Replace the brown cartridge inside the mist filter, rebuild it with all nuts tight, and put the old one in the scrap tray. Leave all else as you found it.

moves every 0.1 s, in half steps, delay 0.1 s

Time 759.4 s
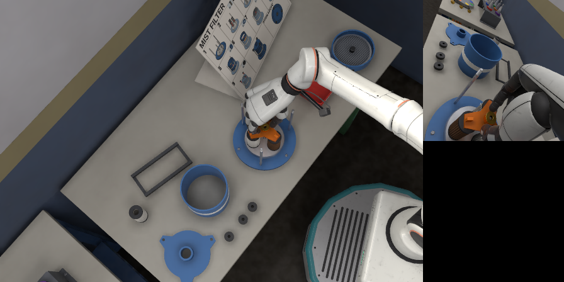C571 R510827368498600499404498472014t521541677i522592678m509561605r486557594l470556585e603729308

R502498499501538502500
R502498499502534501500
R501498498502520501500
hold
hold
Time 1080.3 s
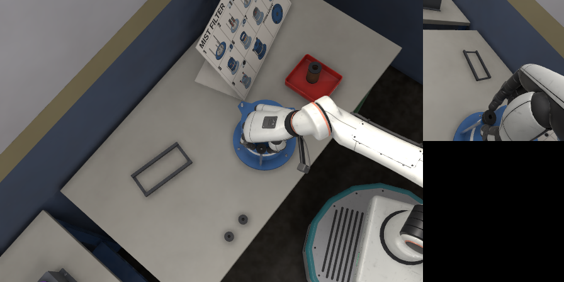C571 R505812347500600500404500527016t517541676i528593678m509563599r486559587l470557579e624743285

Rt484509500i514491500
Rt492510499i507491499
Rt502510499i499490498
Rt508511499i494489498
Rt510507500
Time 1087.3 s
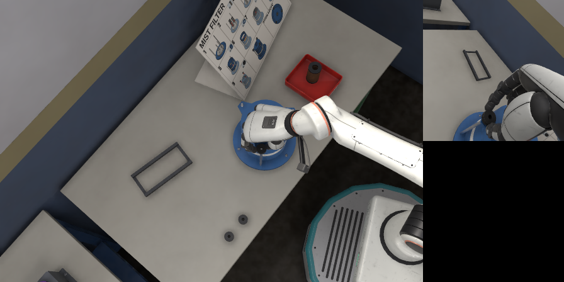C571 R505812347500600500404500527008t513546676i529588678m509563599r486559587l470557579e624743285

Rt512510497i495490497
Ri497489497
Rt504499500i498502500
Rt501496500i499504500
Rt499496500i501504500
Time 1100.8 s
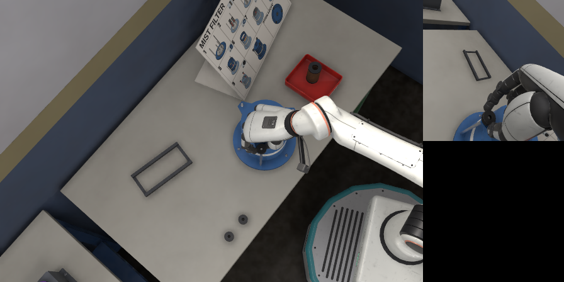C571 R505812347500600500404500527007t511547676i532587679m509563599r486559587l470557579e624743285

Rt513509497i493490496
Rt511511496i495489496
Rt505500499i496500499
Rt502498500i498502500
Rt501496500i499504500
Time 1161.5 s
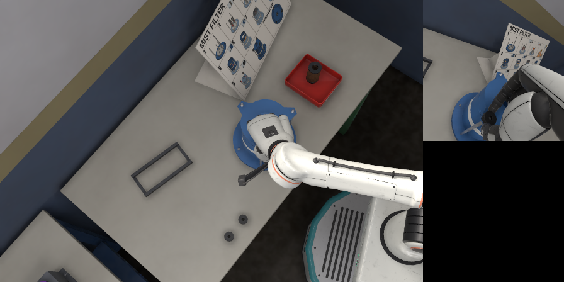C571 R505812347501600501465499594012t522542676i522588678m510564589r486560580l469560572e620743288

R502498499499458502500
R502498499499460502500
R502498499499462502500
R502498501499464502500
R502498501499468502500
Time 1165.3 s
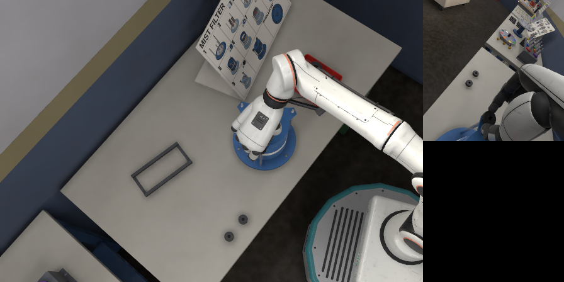C571 R506812347500600501434501425012t522543676i523588678m510564589r486561579l469560572e600747306

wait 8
Rt502511497
hold
hold
R502500499
hold
hold
hold
hold
Rt501506498i501493498
Rt500501500i500499500
Rt500499500i500501500
Rt500499500i500502500
Rt500498500i500502500
Rt500498500i500502500
Rt500497500i500503500
Rt500498500m500500503r500499502l500499502
Ri499503500m499498510r500497509l501497507
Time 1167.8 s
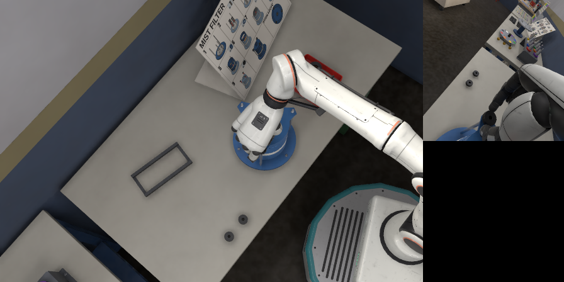C571 R506812347500600501434501425019t521538676i523593678m510564590r486561580l469559572e600747306

Rm499497511r500499507l501498505
Rm500497507r500499504l501498508
Rm500499505r500497505
Rr500497505l500499506
Rm500500503l500500503
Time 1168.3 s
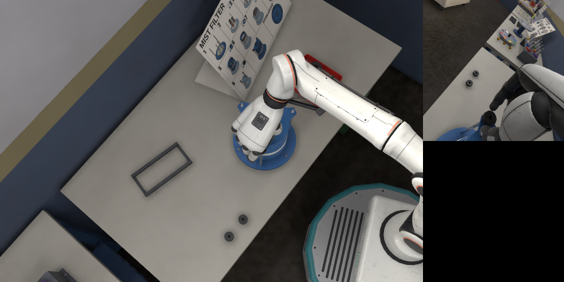C571 R506812347500600501434501425018t521538676i522595678m509560602r486556590l470556582e600747306

Rm500501503r500500503
Rr500501502l501500501
Rr500501502
Rm499501501
hold
Rm500501501
Rt500504500i499495500
Ri500495500
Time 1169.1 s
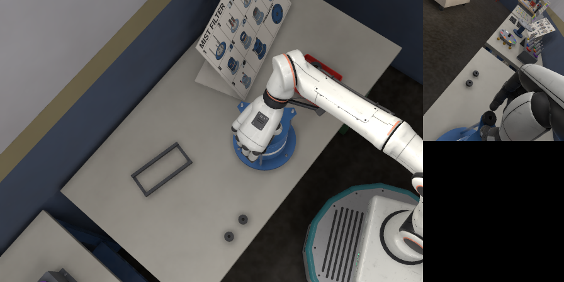C571 R506812347500600501434501425019t521538676i522595678m509562605r486557594l470556585e600747306

Rt500504500i500494500
Rt500504500i501494500
Rt500499500i500494500
Rt500501500i500497499
Rt501505499i501494498m500500498r500501498l500500498
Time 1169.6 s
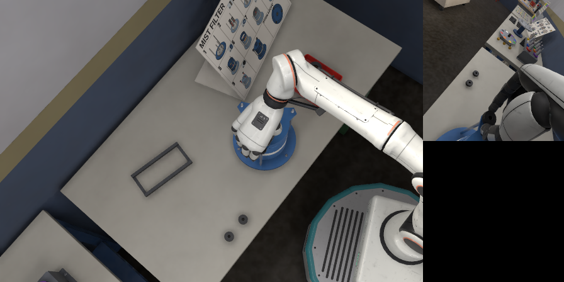C571 R506812346500600501434501425013t521541677i522588679m509562605r486557594l470556585e600747306

Rt501510498i501491497m500499495r500500496l500500496
Rt501510497m500499495r500500496l501500496
Rt501511497i501489497m500500495r500500496l501501496
Rm500500495r500500496l501501496
Rt501510498r500501496
Rm500500496r500501496l500501497
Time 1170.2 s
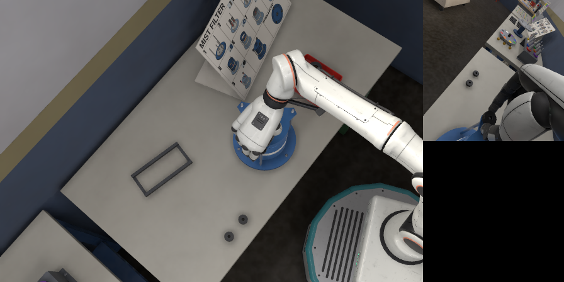C571 R506812347500600501434501424011t521543676i522588678m509562598r486557587l470557578e600747306

Rm500500496r500501496l500501497
hold
Rm500500496r499501496l500501497
hold
Rm500501497r499502498l500501498
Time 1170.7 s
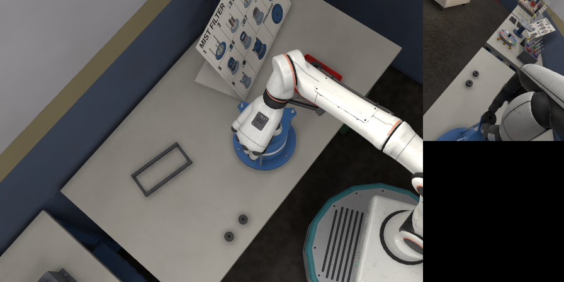C571 R506812347500600501434501424011t521543676i522588678m510562592r486558581l470559574e600747306

hold
Rm500502498r500502499
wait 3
Rt501507498i501493498m500500501r500500501l500500501
Rt500497500i500503500m500499503r500499503l500499502
Rt500495500i500505500m500499504r500499504l501499503
Rm500500504l501499503
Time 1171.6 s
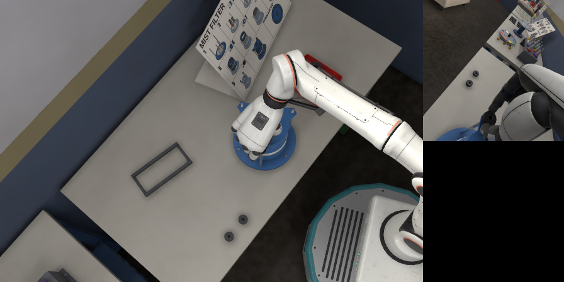C571 R506812347500600501434501425015t521540676i522591678m510563592r486559583l469558575e600747306

Rm500500503r500500503l501500503
Rm500500503
Rt500501500i500499500r500499502
Rt500504499i500495499m500500502r500499502l500499501
Rt501510498i501489498m500500502l500499501
Rt501514498i501486498
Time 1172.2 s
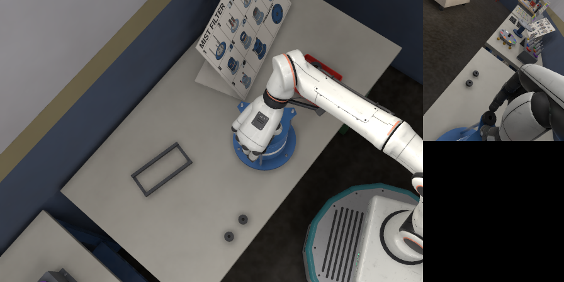C571 R506812347500600501434501425014t521542676i522589678m510563596r486558587l469557578e600747306

Rt498513498i502487497r500500501l501500501
Ri503488497
Rt496512497i504487496m499500501
Rt495513497i505487496l500500501
Rt495514497i506486496r500500501
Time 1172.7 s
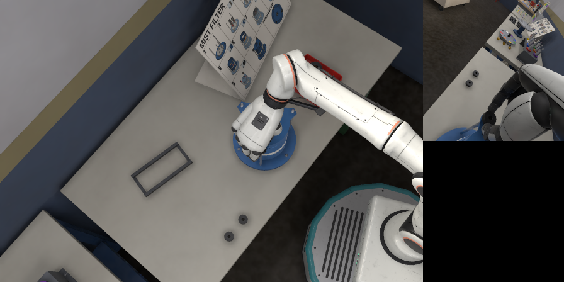C571 R506812346500600501434501425011t517543676i525587678m509563598r486558588l470557579e600747306

Rt495516498i506486497
Rt496517498i505485497
R500500500t498517498i503484496
Rt500517498i501484496m500500501
Rt496504500i503497500
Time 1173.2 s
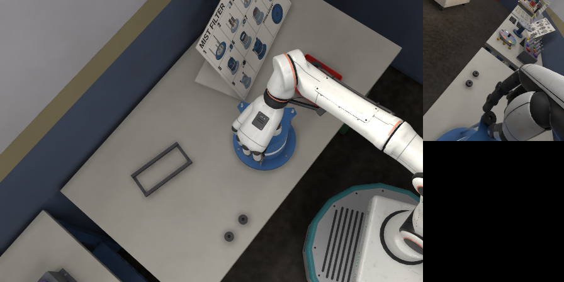C571 R506812347500600501434501425002t505549677i537581678m509563598r486558589l470557580e600747306

Rt496500500i504500500
Rt496498500i504502500
Rt500496499i500505499
Rt507492500i492508500
Rt515490500i485509500
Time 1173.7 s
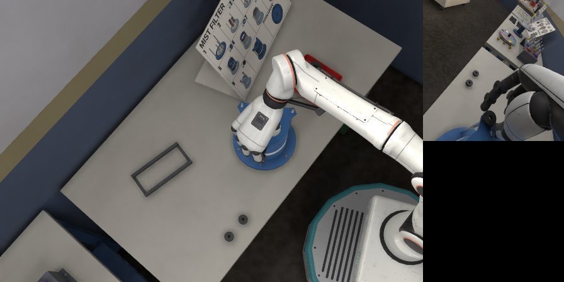C571 R506812347500600501434501425007t504546676i539586678m509563599r486558589l470557580e600747306

Rt517492500i483507500
Rt512498499i489501499
Rt506506499i495493499
Rt503512498i500487498
Rt502513498i501486498
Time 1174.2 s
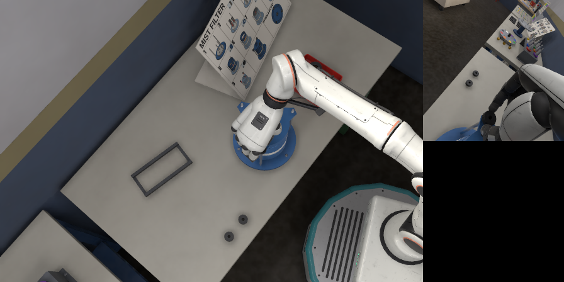C571 R506812347500600501434501425012t521542676i522588678m509563599r486558589l470557580e600747306

Rt498512498i502488497
Rt497512497i503488496
Rt496513497i505488496
Rt495514497i506487496
Rt495515497i506486496
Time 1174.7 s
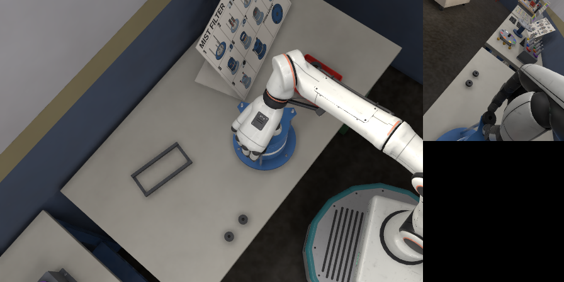C571 R506812347500600501434501425010t515544676i526587678m509563599r486558589l470557580e600747306

Rt496516498i506485497
Rt497517498i504485497
Ri502485496
Rt502516498i500485496
Rt496501500i504498500
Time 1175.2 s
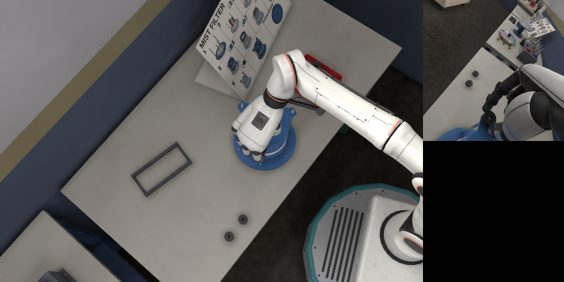C571 R506812347500600501434501425001t505550677i538581678m509563599r486558589l470557580e600747306

Rt495498500i505501500
Rt497496500i502504500
Rt504493500i496507500
Rt512491500i487510500
Rt518491500i483508500
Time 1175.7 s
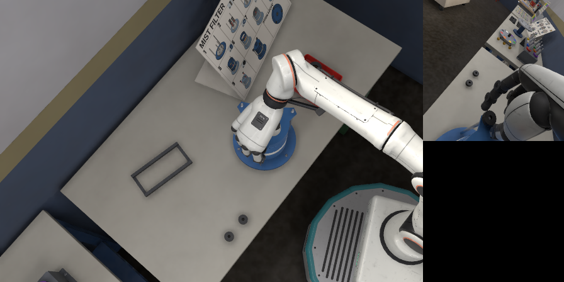C571 R506812347500600501434501425010t506544677i536588679m509563599r486558589l470557580e600747306

Rt515495499i486504499
Rt509503499i493496499
Rt503511498i498489498
Rt502514498i501486498
Rt499513497i502487497
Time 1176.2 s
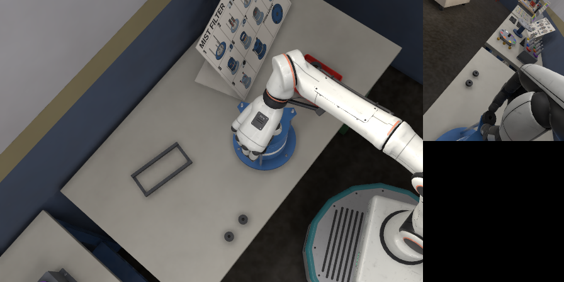C571 R506812347500600501434501425012t521542676i522588678m509563599r486558589l470557580e600747306

Rt498512497
Ri503488496
Rt498512497
Rt498513497i503488496
Ri504488497
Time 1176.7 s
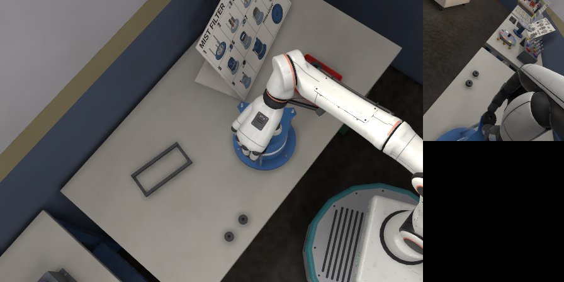C571 R506812346500600501434501425011t517543676i524587678m509563599r486558589l470557580e600747306

Rt498513498
Rt499513498i503487497
hold
Rt499500500i502500500
Rt499496500i502504500
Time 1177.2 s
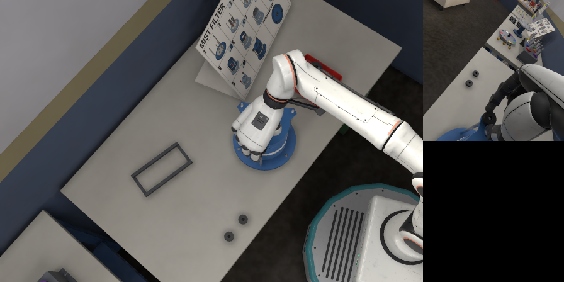C571 R506812347500600501434501425009t513544677i530586679m509563599r486558589l470557580e600747306

Rt499496500i502505500
Rt501496500i499504500
Rt504497500i495503500
Rt507498500i492502500
Rt508498500i493501500
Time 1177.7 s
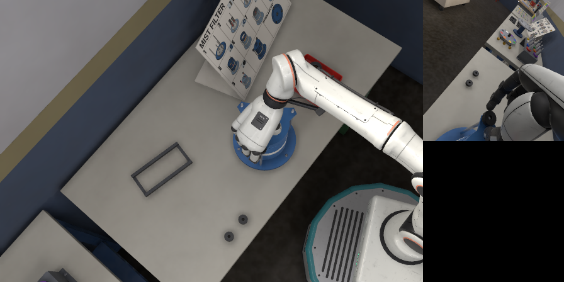C571 R506812347500600501434501425018t516539677i526592679m509563599r486558589l470557580e600747306

Rt506503499i496497499
Rt503509498i499491498
Rt501514497i500486497
Rt498513497i501486497
Rt498512498
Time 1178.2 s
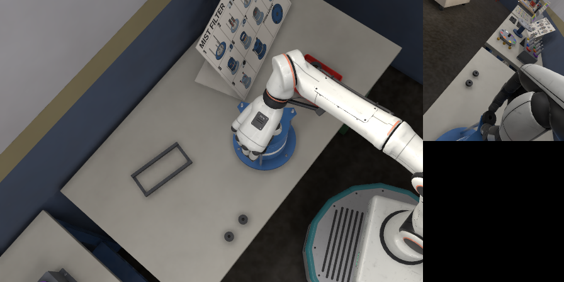C571 R506812347500600501434501425012t520542676i522588678m509563599r486558589l470557580e600747306

hold
Ri502488497
Rt499512497i503488497
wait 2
Rt499512497
hold
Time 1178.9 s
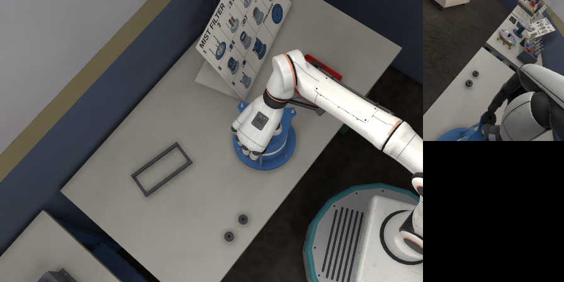C571 R506812347500600501434501425012t519543676i523588678m509563599r486558589l470557580e600747306

Rt502512498
Rt501506498i501494498
Rt500499499i501501499
Rt500496500i501504500
Ri500504500
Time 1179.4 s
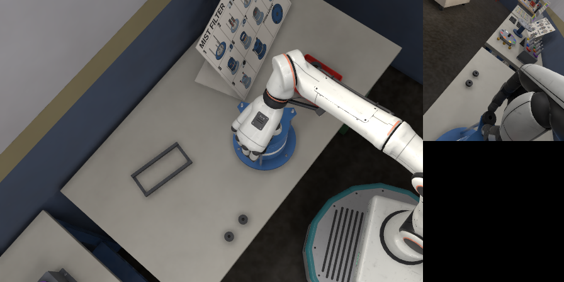C571 R506812347500600501434501425015t519541676i524590678m509563599r486558589l470557580e600747306

Rt501497500i499502500
Ri498501500
Rt502499500i498500500
Rt500501500i501500500
Rt501501500i500501500m500500503r500500503l500499502
Rt501501500i499501500
Rt501499500i498503500m500500503l500500502
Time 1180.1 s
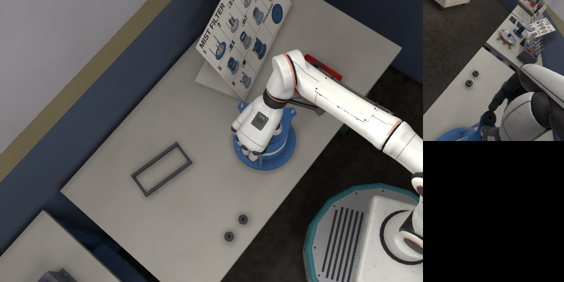C571 R506812347500600501434501425019t521539676i523593678m509563601r486558591l469556581e600747306

Rt501496500i499504500m500500503r500499502l500500502
Ri499504500r500499502
Rm500499502
Rl501499501
Rm500499501
Rl501499501
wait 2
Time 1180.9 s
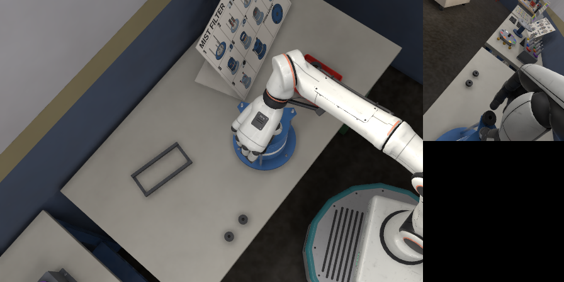C571 R506812347500600501434501425024t521535676i522598678m509562605r486557593l470555584e600747306

R502494499
R502488499
R502480501
R502474501
R501466496
R499460489
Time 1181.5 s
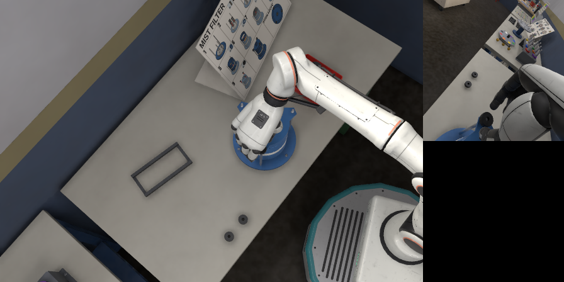C571 R506807347500600501434501425024t521535676i522598678m509562605r486557593l470555585e600747306

R491470468500504500500
R482484447500508500500
R480500435500510500500
R479508431499512502500
R479512431499512502500
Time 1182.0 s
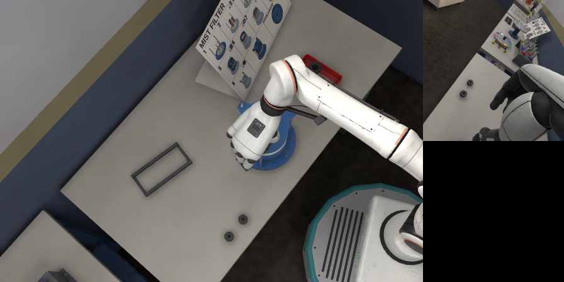C571 R502803335500600501430501429024t521535676i521598678m509562605r486557593l470555585e604745299

R479512431499512502500
R478512433499512502500
R478512433499512502500
R480514434499510502500
R480518435499510504500
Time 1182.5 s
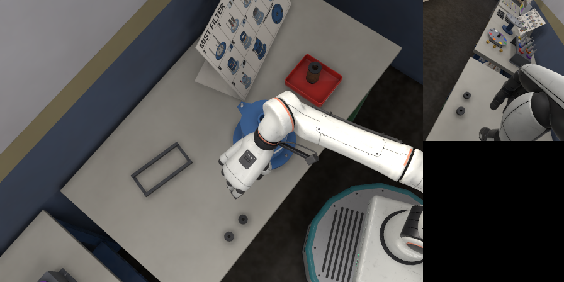C571 R495807316501600501422502437024t521535676i521598678m509562605r486557593l470555585e609744293

R482532442499512504500
R486544450499512504500
R491556466499512502500
R497564480499512502500
R500570492499512504500
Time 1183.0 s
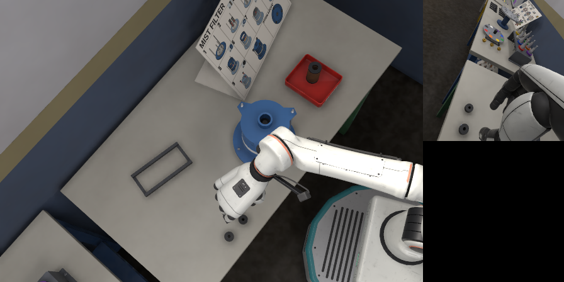C571 R491819303501600501416502446024t521535676i521598678m509562605r486557593l470555585e612744291

R502570499499512504500
R501570502499510502500
R501572502499508502500
R501570502
R501566502
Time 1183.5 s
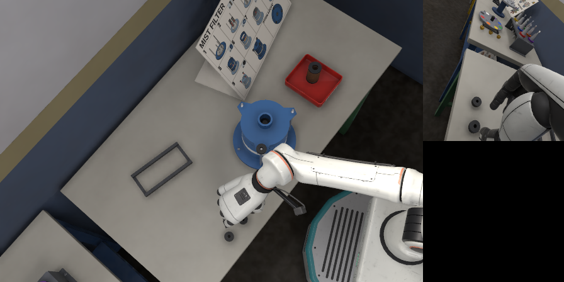C571 R490838302500600500411500454024t521535676i521598678m509562605r486557593l470555585e610744292

R499560502
R499550502
R502538501
R504528501
R504518501
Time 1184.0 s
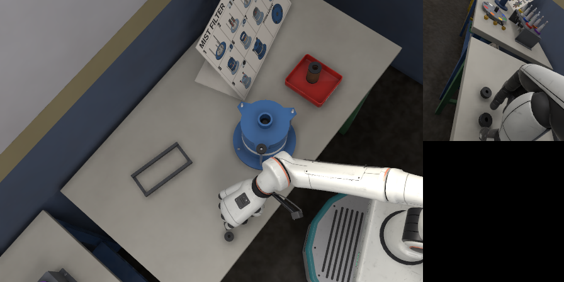C571 R490852302500600500411500454024t521535676i521598678m509562605r486557593l470555585e605744293

R502510501
R502504501
hold
hold
Rt500504501i500494500
R502500499
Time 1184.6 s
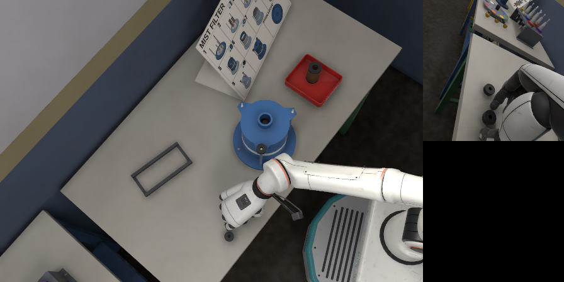C571 R490855303500600501411500454024t521535676i521598678m509562605r486557593l470555585e604744293

Rt500504500i500494500
R500500500t500506500i500494500
Rt499506500i500494500
Rt500505500i501493500
Rt500503499i500495499
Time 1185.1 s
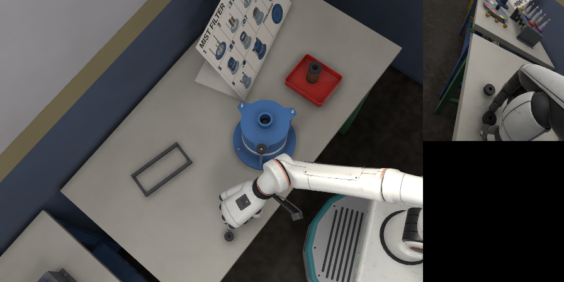C571 R490855302500600501411500454013t521541677i522590679m509562605r486557593l470555585e604744294

Rt501510497i502489496m500500497r500500497l500501497
Rt502516495i503483494m500499495r500500496l501500496
Rt502519494i503483494r500500496l501500496
Rt502519495i502483495m500500495r500500496l501501496
Rm500500495r500500496l501501496
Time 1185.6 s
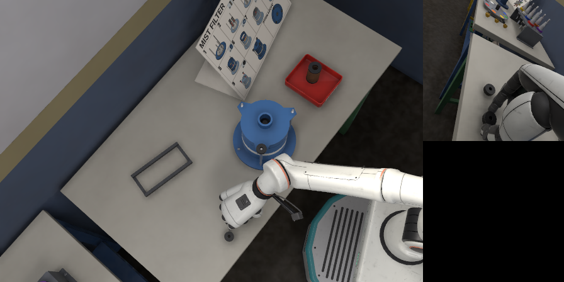C571 R490855302500600501411500454011t521542676i523587678m509561601r486557589l471556580e604745294

Rr500501496
Rm500500496r499501496l500500497
Rm500500496r499501496l500500497
R502496501
R502492501m500500496r500501497l500501498
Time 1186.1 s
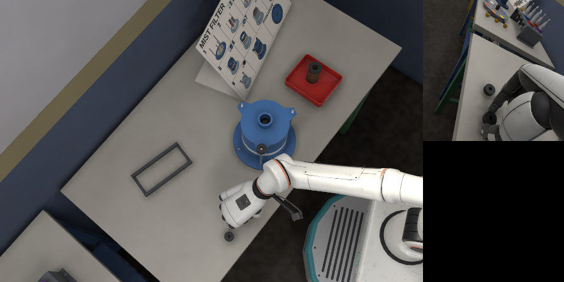C571 R490855302500600501411500454011t521542676i522588678m510562594r486558583l470557575e604744294

R502482501
R502472501500502500500m500501497r500502498l500501498
R499462502
R500452500t503518495m500502498r499502498l500502499
R500438500500502500500
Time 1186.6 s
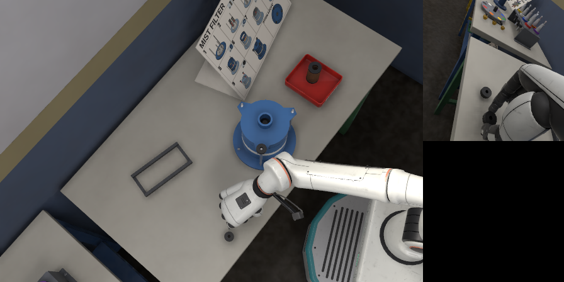C571 R490848303499600501411500455011t521542676i522588678m510563590r486560580l469558573e608744292

R500428500
R502422501501502498500
R503418503501504498500
R502418501
R502418499498502499500
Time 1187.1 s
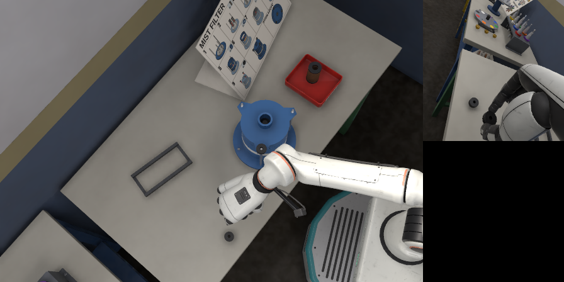C571 R490827303499600501409500458012t522542676i522588678m510564589r485560579l469560572e614743290

R502418501498502499500
R503418503501504498500
R511426514
R521438533500502500500
R530456553
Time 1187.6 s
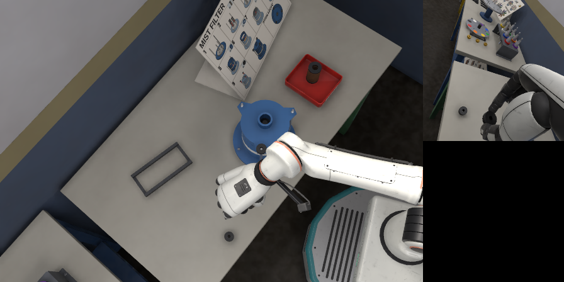C571 R492806305500600501408500460012t522542676i522588678m510564589r485560579l469560572e618743289

R536476563499502498500
R538492570499504498500
R539500572
R542502571501502498500
R542502571501502498500
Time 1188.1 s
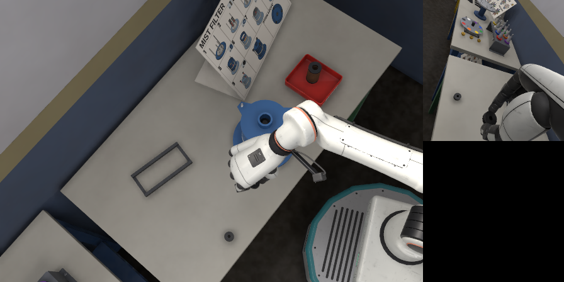C571 R501801322499600500407499462012t522542676i522588678m510564589r485560579l469560572e619743288

R543502571501504498500
R543500571
R542498571501502496500
R539500572501504496500
R539502572
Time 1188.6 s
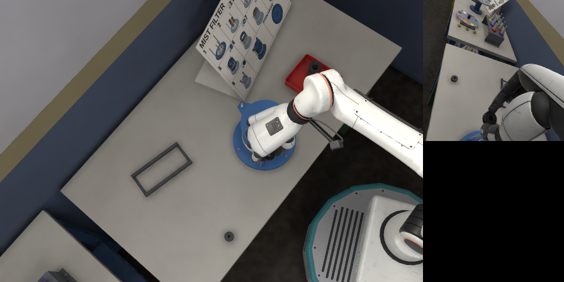C571 R513801342500600500406499465012t522543676i522588678m510564589r485560579l469560572e617743290

R539500572501502498500
R539500572501502498500
R541500573501504498500
R542502571
R540500570502502499500
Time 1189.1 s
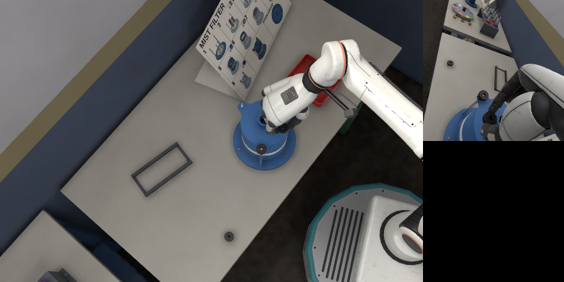C571 R523801362500600499405499468012t522543676i522588678m510564589r485560579l469560572e613744296

R536504563502502499500
R532508553501502498500
R522518538501502498500
R510526515
R502526501
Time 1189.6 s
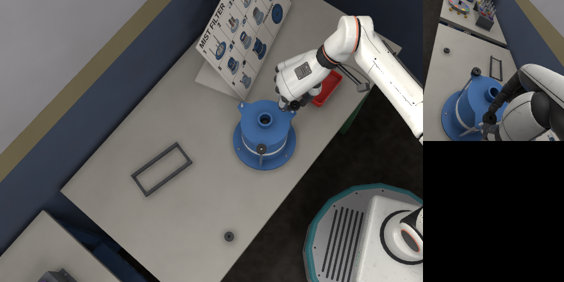C571 R531804376500600500405500470012t522543676i522587678m510564589r485560579l469560572e611745302

R501518496
R501510498
R501502498500502500500
hold
hold
